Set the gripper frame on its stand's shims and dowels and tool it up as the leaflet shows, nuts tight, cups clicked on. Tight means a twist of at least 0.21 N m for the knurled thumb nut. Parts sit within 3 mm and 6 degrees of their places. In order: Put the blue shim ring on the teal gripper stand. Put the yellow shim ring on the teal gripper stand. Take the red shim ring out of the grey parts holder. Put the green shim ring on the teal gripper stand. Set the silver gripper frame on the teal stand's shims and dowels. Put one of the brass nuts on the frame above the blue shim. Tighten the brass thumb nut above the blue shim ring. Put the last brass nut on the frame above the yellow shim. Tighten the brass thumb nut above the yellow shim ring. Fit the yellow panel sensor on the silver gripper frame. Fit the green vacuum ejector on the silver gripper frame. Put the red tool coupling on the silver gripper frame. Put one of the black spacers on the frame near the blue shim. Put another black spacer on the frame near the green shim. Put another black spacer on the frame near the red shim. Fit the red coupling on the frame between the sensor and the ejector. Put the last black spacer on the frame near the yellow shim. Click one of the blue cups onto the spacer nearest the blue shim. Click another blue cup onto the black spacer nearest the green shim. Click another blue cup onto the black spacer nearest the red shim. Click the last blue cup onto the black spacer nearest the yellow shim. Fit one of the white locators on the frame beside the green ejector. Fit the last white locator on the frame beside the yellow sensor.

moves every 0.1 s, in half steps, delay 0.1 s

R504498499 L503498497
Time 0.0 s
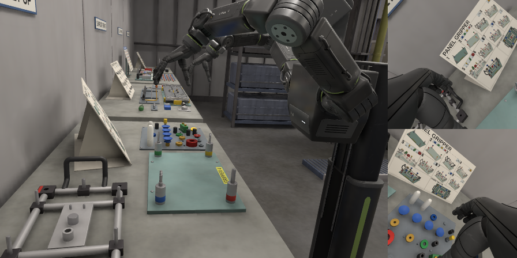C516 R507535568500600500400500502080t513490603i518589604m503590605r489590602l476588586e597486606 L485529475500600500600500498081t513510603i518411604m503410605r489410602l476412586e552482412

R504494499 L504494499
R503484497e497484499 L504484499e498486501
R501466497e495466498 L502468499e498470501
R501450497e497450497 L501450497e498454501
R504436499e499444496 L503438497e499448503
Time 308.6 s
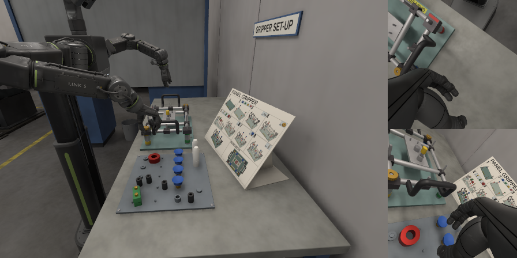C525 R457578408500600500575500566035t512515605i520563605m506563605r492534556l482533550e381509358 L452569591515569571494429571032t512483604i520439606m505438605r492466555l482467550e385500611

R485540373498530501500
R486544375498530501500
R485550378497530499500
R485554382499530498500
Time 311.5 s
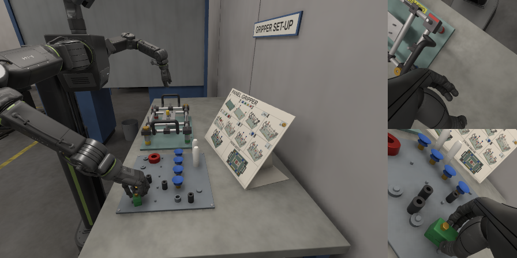C525 R452612365500600500595500531021t513522605i520556605m506556606r492534556l482533550e375520359 L452569591515569571494429571032t512483604i520439606m505438605r492466555l482467550e386499611

R498488501t501517496i499496499m499491498r500500498l500500499
R498476501t502524493i499493498m499489497l500500498
R497456503500496500500t502523492i499491497m500488495r500500497l501500498
R498438510500488500500i499490497l501500498
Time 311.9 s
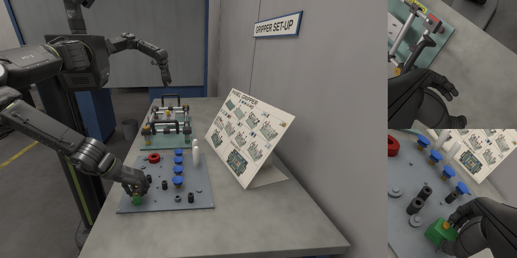C525 R452611365500600500595500531019t513524604i520556605m505555606r492534554l482533549e374519359 L452569591515569571494429570032t512483604i520439606m505438605r492466555l482467550e386499611

R499418522500482500500t502521493m499487494r500500498l501500498
R500404539500478500500r500500498l500500498
R503400560500474500500r500500498l500500498
R503402582500472500500
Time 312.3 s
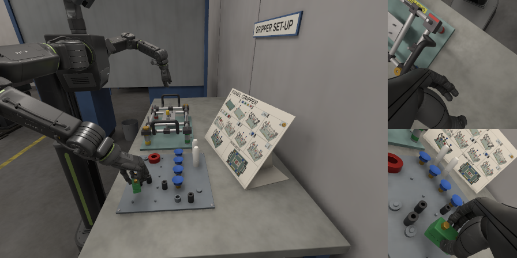C525 R452596369500600500591500540018t513524605i520556605m505555606r492534551l483533546e368513360 L452569591515569571494429570032t512483604i520439606m505438605r492466555l482467550e386499611

R506410598500470500500m500488495r500500498l500500498
R505420609502470499500e504482500
R506432618503470501500e518490496
R507440624503470501500t501522492r500501498l500501499e530498493
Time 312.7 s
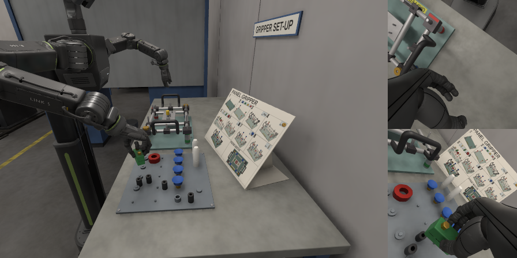C525 R453582383500600499584500554018t513524605i520556605m505555606r492534550l482533544e368509360 L452569591515569571494429570032t512483604i520439606m505438605r492466555l482467550e386499611

R507448628500470500500e549500492
R507456630502470499500e559502489
R508462632502470499500e574508489
R506468633503470501500
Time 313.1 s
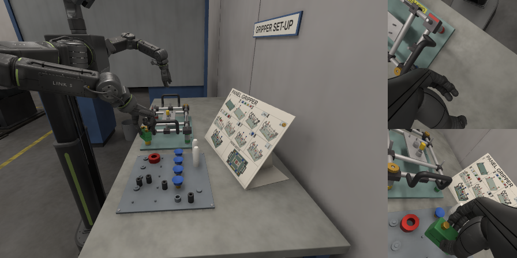C525 R455573405500600499573501568018t513524605i520556605m505555606r492535548l482534543e374508359 L452569591515569571494429570032t512483604i520439606m505438605r492466555l482467550e386499611

R507472635502470499500t500522492r499501499l500501499
R507476635502470499500
R507482635502470499500
R507486635502470499500
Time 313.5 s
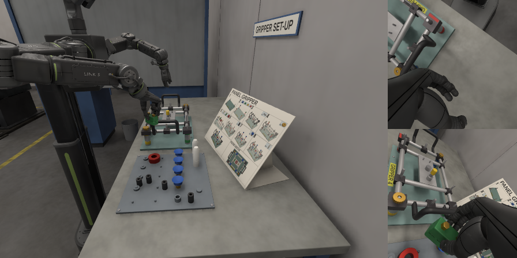C525 R457568428500600499560501580018t512524605i520555605m505555606r491535547l482535543e392510358 L452569591515569571494429571032t512483604i520439606m505438605r492466555l482467550e385499611

R508490636502470499500
R508492636502470499500
R508496636502470499500e648514568
R505500635502470499500e642510584
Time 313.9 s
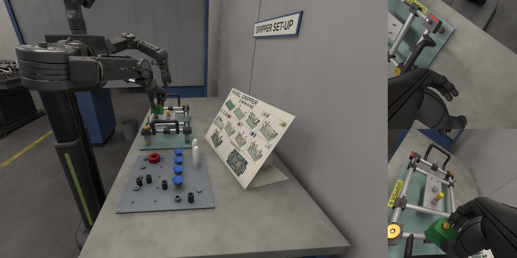C525 R459566452500600500544500590018t512524604i520555605m505555606r491535547l482535542e417514364 L452569591515569571494429570032t512483604i520439606m505438605r492466555l482467550e385499611

R507504635500470500500e634510596
R507508635500470500500
R507512635502472499500
R506520633502472499500
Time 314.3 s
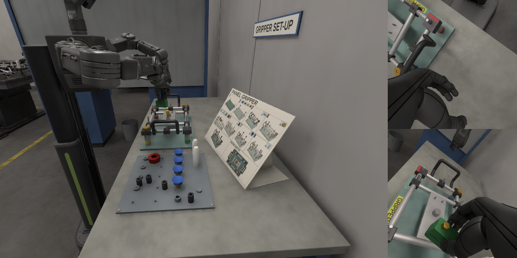C525 R460567475499600499527501596018t512524604i520555605m505555606r491535547l482535542e441516380 L452569591515569571494429571032t512483604i520439606m505438605r492466555l482467550e385499611

R507526630502470499500
R508534626502470499500
R506544613501472497500
R505550596503476497500e534526596
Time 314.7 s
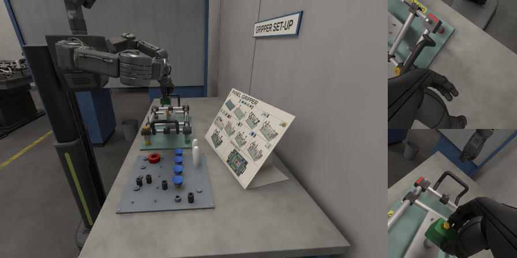C525 R462571498499600499510501600018t512524604i520555605m505555606r491535547l482535542e456521401 L452569591515569571494429571032t512483604i520439606m505438605r492466555l482467550e385499611

R504552568503482497500
R503550540502486499500
R503540516502490499500
R502530504
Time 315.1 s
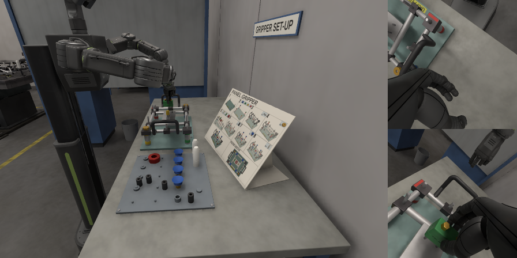C525 R462580513500600499497501600018t512524604i520555605m505555606r491535547l482535542e461525416 L452569591515569570494429571032t512483604i520439606m505438605r492466555l482467550e385499611

hold
Rt502521493i498490497r500501500
hold
hold
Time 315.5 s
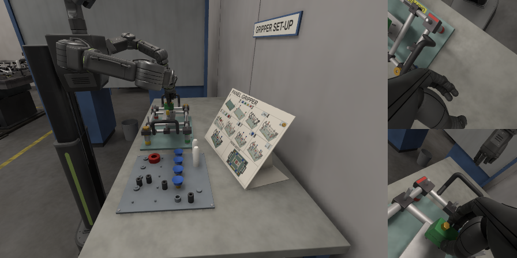C525 R463584514500600500495500600018t512524605i520555605m505555606r491536547l482535542e460527417 L452569591515569570494429571032t512483604i520439606m505438605r492466555l482467550e385499611

hold
hold
R498498496
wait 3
R497504497501498497500
R497510497501496497500
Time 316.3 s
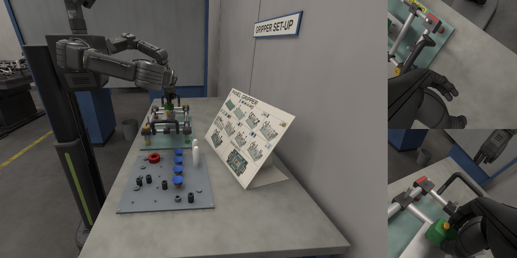C525 R463584513500600500495500600018t512524605i519555605m505555606r491536547l482535542e460527417 L452569591515569570494429571032t512483604i520439606m505438605r492466555l482467550e385499611

R496516495503496497500
R497516497
R497516497
R497516497
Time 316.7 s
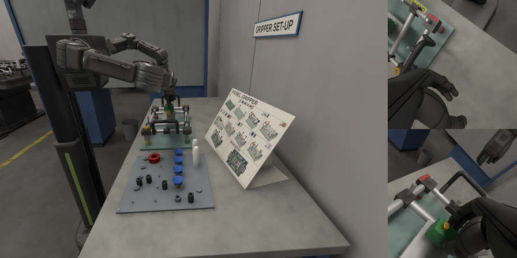C525 R463587513502600501493499600018t512524605i519555605m505555606r491536547l482535542e460529417 L452569591515569570494429571032t512483604i520439606m505438605r492466555l482467550e385499611

R498516496
R498516496
R499510498
hold
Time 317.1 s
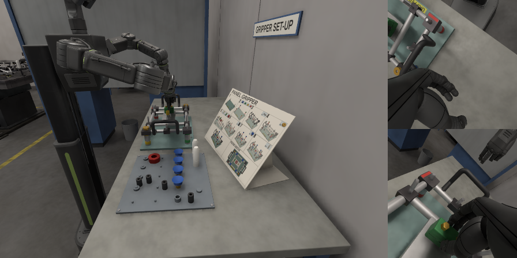C525 R463590513502600501493499600018t512524605i519555605m505555606r491536547l482535542e460531417 L452569591515569570494429571032t512483604i520439606m505438605r492466555l482467550e385499611

R497500497
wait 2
Rt501516495i500492498m500491497
R497494497t500506499i500497499m500497499
R497486497t500499500i500501500m500501500
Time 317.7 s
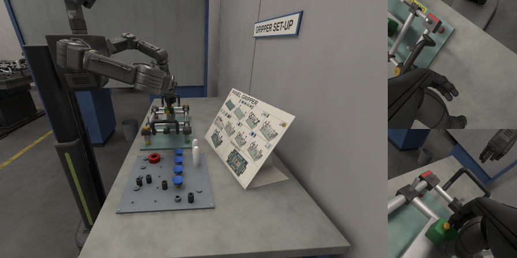C525 R463590513502600501493499600019t512524605i519555605m505555606r491536547l482535542e460531417 L452569591515569570494429571032t512483604i520439606m505438605r492466555l482467550e385499611

R498476496t500499500m500501500
R498462490t500499500i500502500m500502500
R498452481t500501500i499500500m500499500
R496444460500504500500t500498500i500503500m500502500
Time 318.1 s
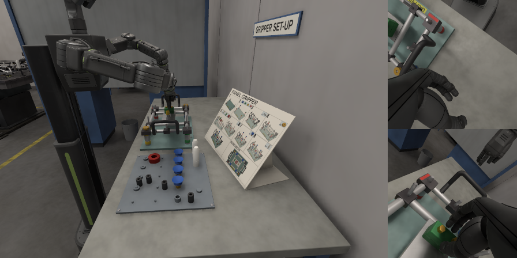C525 R463586513502600501493499600023t512522605i519557605m505557606r491536547l482535542e460529416 L452569591515569570494429571032t512483604i520439606m505438605r492466555l482467550e385499611

R494440437500506500500t501491499i500509500m500508499r500498502l500499503
R491438410500508500500t501486499i501515500m500514499r500498503e474458411
R489438391500508500500t501483499i501518500m500517499r500498506l501498505
R488440379499510503500t500487500m501513500l500499502
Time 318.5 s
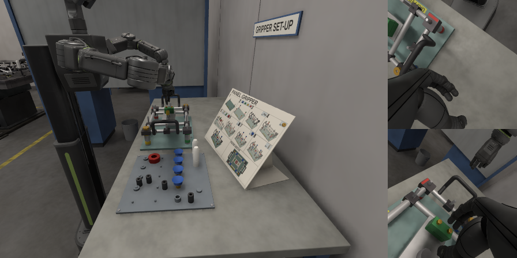C525 R462576502503600502496498600042t512512604i519568605m505567605r491534549l481534545e458524406 L452569591515569570494429571032t512483604i520439606m505438605r492466555l482467550e385499611

R487444372499510503500i501505500
R487450368499510503500r500500502l500500501
R487456366499508503500r500500502
R486464364497508503500
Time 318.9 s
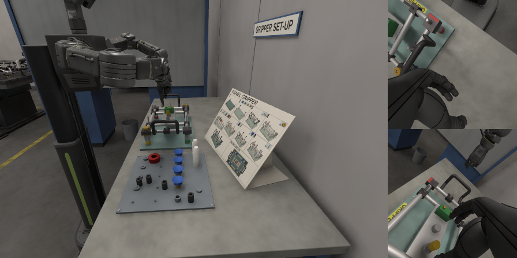C525 R460565477502600502503498600062t512502604i520577605m506577605r491534554l482533548e442517381 L452569591515569570494429571032t512483604i520439606m505438605r492466555l482467550e385499611

R488470363496510502500l501500501
R487480361496510502500r500500501l501500501
R486488360499510503500l500500501
R486504360499510503500l500500502
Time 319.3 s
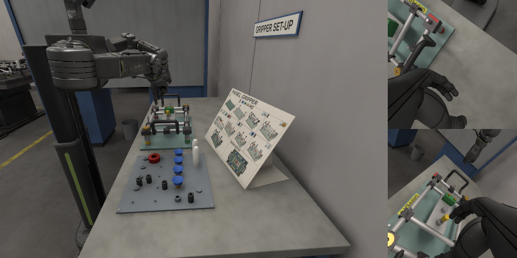C525 R458561456502600501508499600062t512502604i520576605m506577605r491534555l482533549e426514368 L452569591515569570494429571032t512483604i520439606m505438605r492466555l482467550e385499611

R488520363499510503500
R489546371498510501500
R490568384498510501500e415494481
R492594407498510501500e448500490
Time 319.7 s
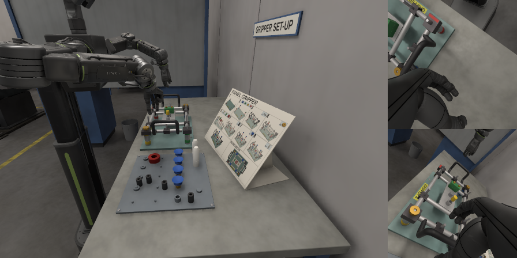C525 R456566433501600501514499599062t512502604i520576605m506577605r491534556l482533550e404511360 L452569591515569571494429571032t512483604i520439606m505438605r492466555l482467550e385499611

R492610433498510501500e481504496
R493618459496508502500e512506501
R495614478498506501500e531510506
R496606491e542516510
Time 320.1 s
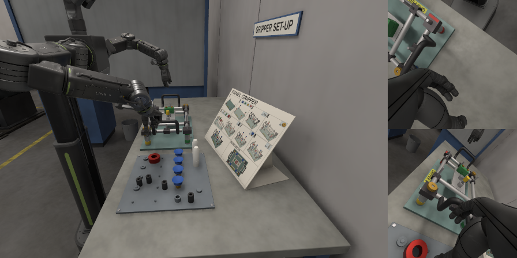C525 R455585422500600501520499598062t512502604i520576605m506577605r491534556l482533550e398512359 L452569591515569571494429571032t512483604i520439606m505438605r492466555l482467550e385499611

R498598496e546520510
R497586499
R497572499
R498550501
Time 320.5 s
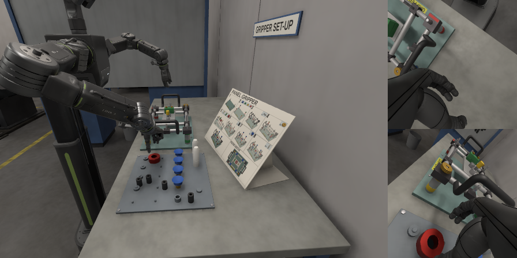C525 R455604421500600501520499598062t512502604i520576605m506577605r491534556l482533550e407516361 L452569591515569571494429571032t512483604i520439606m505438605r492466555l482467550e385499611

R498530501
R498514501
hold
hold
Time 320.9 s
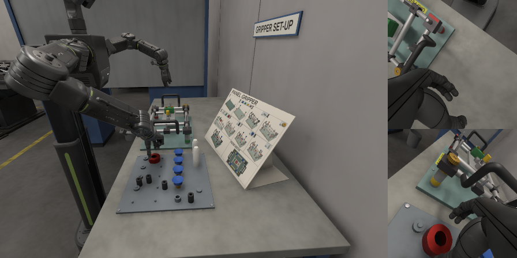C525 R455608421500600501520500598062t512502604i520576605m506577605r491534556l482533550e409517361 L452569591515569571494429571032t512483604i520439606m505438605r492466555l482467550e385499611

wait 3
R498498501
R497498503
hold
hold
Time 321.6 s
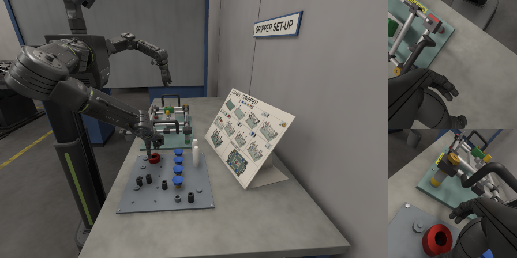C525 R455608422500600500520500598062t512502604i520576605m506577605r491534556l482533550e409517361 L452569591515569571494429571032t512483604i520439606m505438605r492466555l482467550e385499611

hold
R499506498
R499514498
R499524498
R499528498
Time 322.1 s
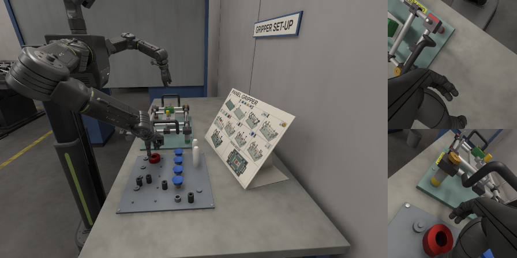C525 R455609421500600501521500598062t512502604i520576605m506577605r491534556l482533550e410517362 L452569591515569571494429571032t512483604i520439606m505438605r492466555l482467550e385499611

R500526500
R498522501t500504500i500497500m500497500
R498516501t500506500i500495500m500495500
hold
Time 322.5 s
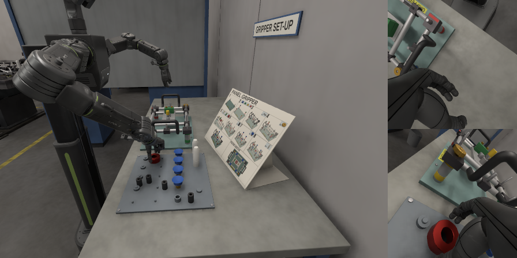C525 R456613421500600500520500598061t512502604i520576605m506576605r491534556l482533550e412519363 L452569591515569571494429571032t512483604i520439606m505438605r492466555l482467550e385499611

R497504499t500505500i500495500m500495500
Rt500505500i500495500m500495500
Rt500505500i500495500m500495500
Rt501500500i499500500m500499500
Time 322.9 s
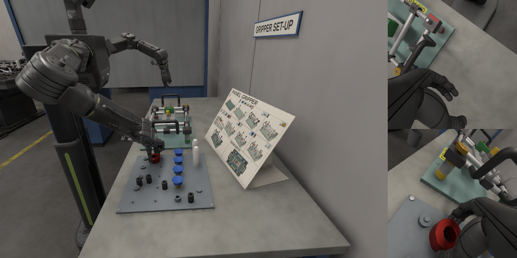C525 R455615421500600501520500598049t512509604i520570605m506570605r491534556l482533550e413520363 L452569591515569571494429571032t512483604i520439606m505438605r492466555l482467550e385499611

Rt501509500i499496500m500496499r500500499l500500499
R498496501t501519497i499492499m500492498r500500497l501500498
R498488501t502526495i499488498m499489497
R498478501l501500498
R498462501t502525495i499486498m500487497r500500498l501500498
